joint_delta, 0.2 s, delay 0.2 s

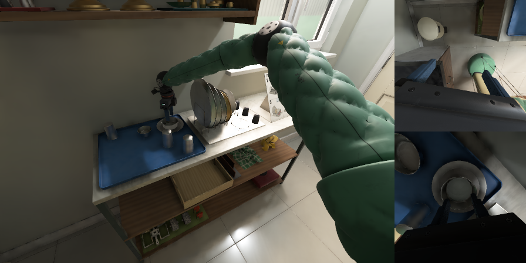R joints 108 13 -129 73 -61 64 -19, 933 -20 78, 0 0 -100, 91 -42 0, 49. L joints 93 97 -69 132 -74 108 -142, 443 530 309, 0 0 -100, 0 -100 0, 110. Torso joints 639. Base. Camera 146 -12 571, 77 -17 -62, -21 -98 1

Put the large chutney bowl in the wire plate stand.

R480509525502468508514500 L501499501499501501500500 T499 B500500500
